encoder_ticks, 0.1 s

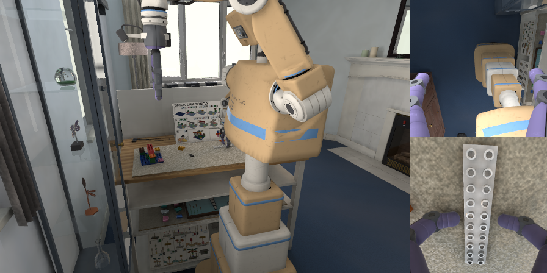R joints 96 131 -146 91 -38 -5 -42, -64 -600 10, 0 0 -100, -3 100 0, 44, tips 0 -30 130, 0 30 130. L joints 153 -5 -145 64 -84 77 -141, 396 183 545, 4 0 -100, 0 -100 0, 126, tips 0 75 146, 0 -74 147. Torso joints 582. Base. Camera 420 795 641, -22 -91 -35, -97 24 -1
3145,3536,385,3082,1614,1996,1569,44,0,-30,130,0,30,130,3793,1989,400,2774,1088,2928,447,126,0,75,146,0,-74,147,582,0,0,2048

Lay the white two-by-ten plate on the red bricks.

3166,3542,382,3073,1601,1986,1560,44,0,-30,130,0,30,131,3793,1989,402,2774,1088,2926,447,126,0,75,146,0,-74,147,583,0,0,2048
